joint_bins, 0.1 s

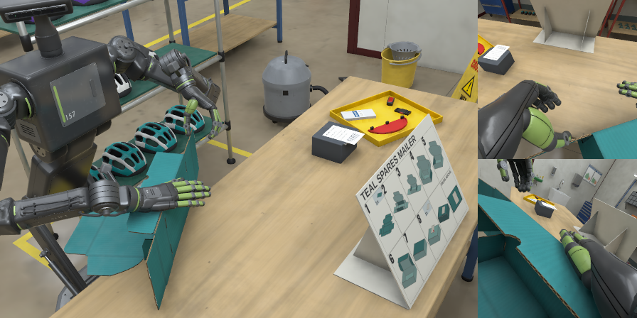R joints 58 45 -63 96 100 -46 -21, 498 -74 958, -5 39 -92, 52 80 31, 27, tips 49 106 74, 27 143 97, 4 153 102, -18 147 95, -40 123 85. L joints 41 38 -26 140 43 -110 100, 419 147 1054, 17 -54 -82, -84 -52 16, 50, tips 15 -14 124, 21 -79 126, 4 -79 125, -12 -80 122, -27 -82 109. Torso joints 443. Base. Camera 1268 -747 1768, -52 65 -55, 81 59 -7

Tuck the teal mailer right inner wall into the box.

128 128 128 128 128 128 128 73 128 128 128 128 128 128 128 128 128 128 128 128 128 128 128 153 132 101 125 145 125 146 133 128 128 128 128 128 128 128 128 128 128 128 128 128 128 128 129 128 128 128
